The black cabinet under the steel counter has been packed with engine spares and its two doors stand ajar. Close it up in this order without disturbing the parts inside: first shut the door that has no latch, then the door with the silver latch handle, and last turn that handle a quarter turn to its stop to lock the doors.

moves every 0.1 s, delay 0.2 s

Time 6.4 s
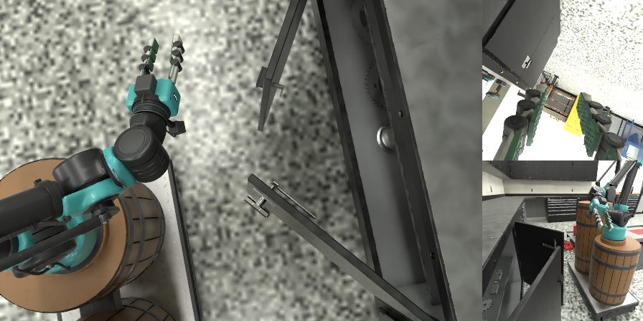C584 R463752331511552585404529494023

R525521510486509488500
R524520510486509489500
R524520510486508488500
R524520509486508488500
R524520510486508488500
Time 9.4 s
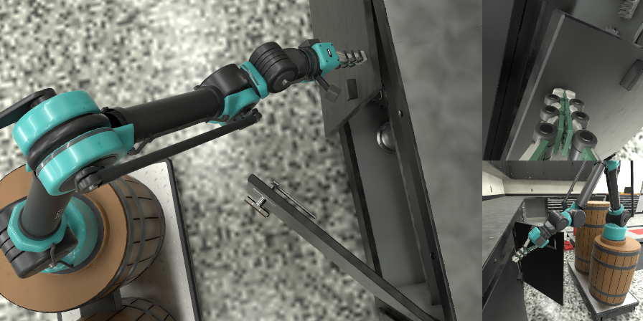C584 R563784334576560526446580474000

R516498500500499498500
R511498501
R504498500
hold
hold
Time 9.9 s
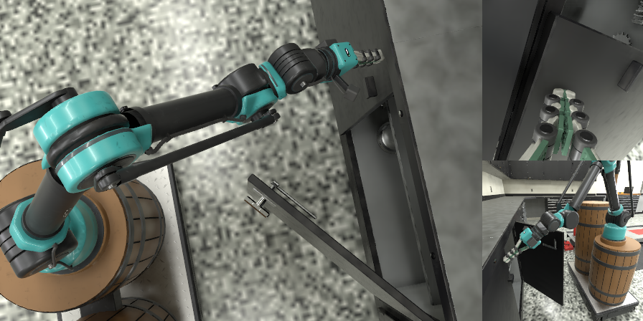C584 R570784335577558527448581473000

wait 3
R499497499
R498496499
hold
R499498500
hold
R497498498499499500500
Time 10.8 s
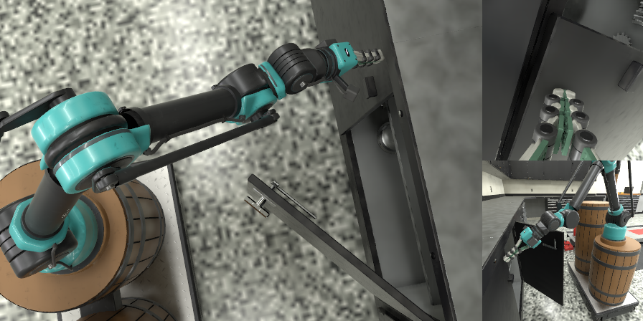C584 R570784335577558527448581473000

R485495490497497499500
R473492482494494498500
R463489474492492498500
R459487468491490498500
R459486463490489498500
R463485460489489497500
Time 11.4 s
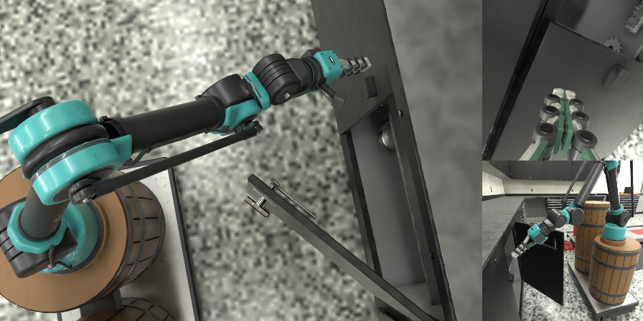C584 R558781326576559528453579460000

R467484457489490497500
R471483454490490498500
R473483453490490498500
R475483452490490497500
R475483452490490497500
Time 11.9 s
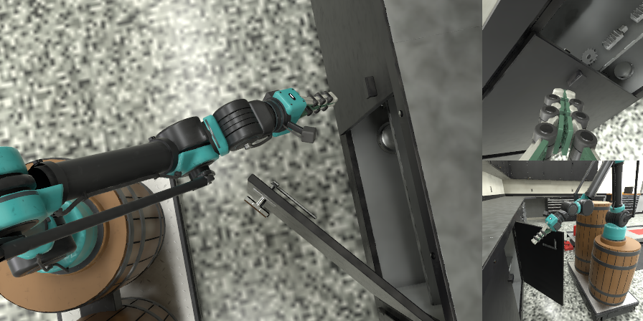C584 R540773304573561532467571438000

R475483452490489497500
R474485452490489497500
R473487452489490497500
R472490452489490497500
R471492452490490497500
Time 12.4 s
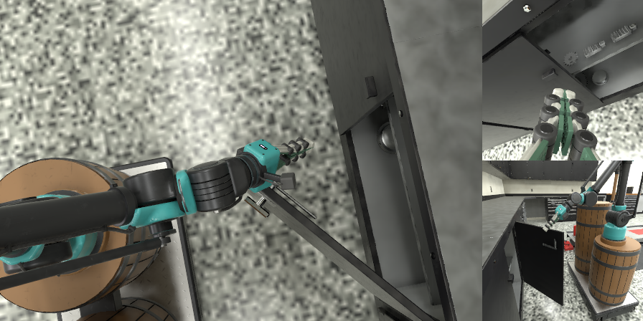C584 R526765278569563535486560421000

R469495452490490497500
R468498453489490497500
R468502454488490497500
R470509457488490497500
R478525468488489497500
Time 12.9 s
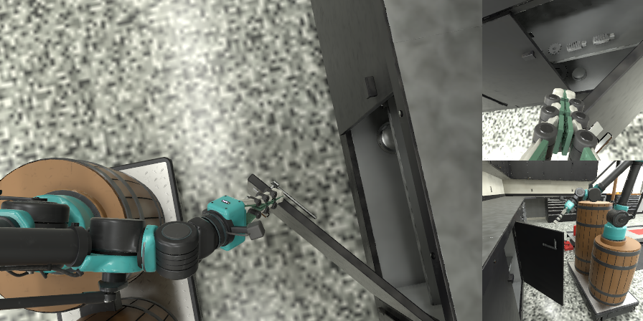C584 R510762252566566536506544410000

R488539481487488497500
R501545496488490498500
R509543509491492499500
R516527519495495500500
R520509525498498500500
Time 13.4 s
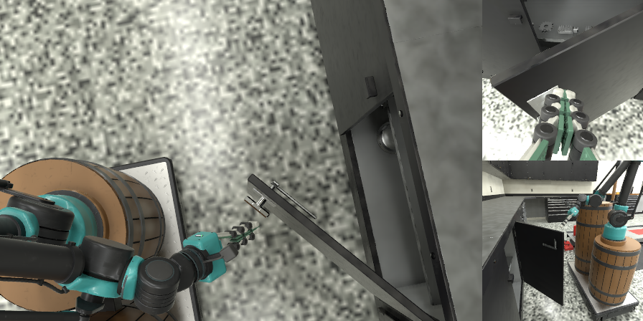C584 R503779242563569535526524407000

R519500525499500500500
R517498523499500499500
R520498524499500498500
R524499528499501498500
R528499531498501497500
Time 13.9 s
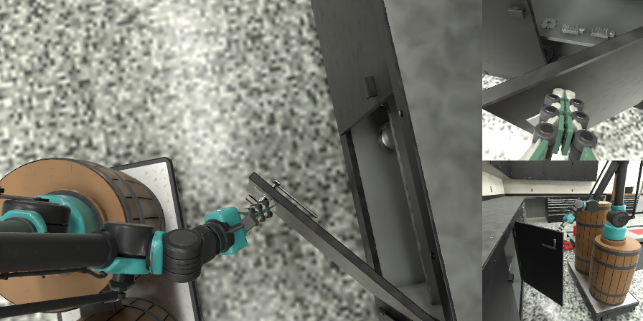C584 R513784255564569534529520406000

R531498532498500496500
R533498532498500496500
R535498530498501497500
R536498529498501497500
R537498527498501496500
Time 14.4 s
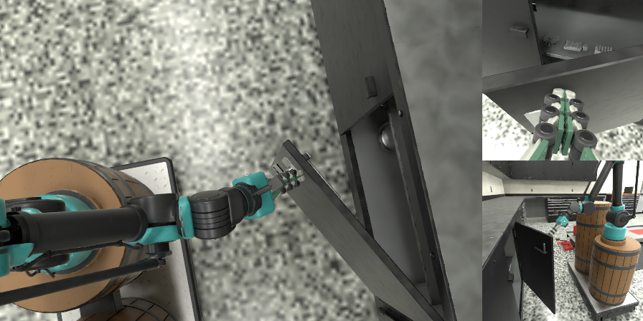C584 R530784272568567530529514405000

R537498525498501496500
R538498523498500496500
R537498521498500496500
R536498518498501496500
R533498516498501497500
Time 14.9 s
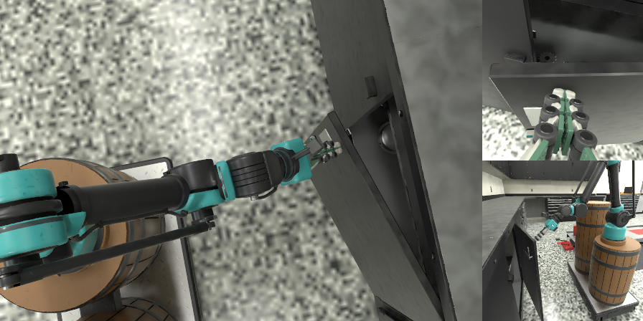C584 R550784286572564526528508404000

R530498513498501497500
R528498510
R525498509499501498500
R522498507499501498500
R518498506498500497540
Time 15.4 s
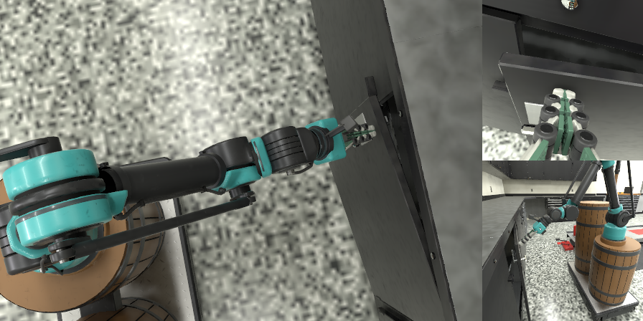C584 R568784294575562523526503404000

R516498505499500498540
R514499504499501499540
R508499501500501499540
R502498500500500499540
R499498499500500499540
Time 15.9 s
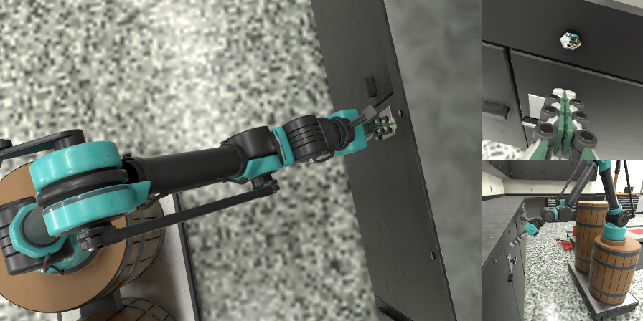C584 R577784297577560520525500403005

R499498499500500500540
R499498499500500500540
R499498499500500500540
R499499500500500500529
hold
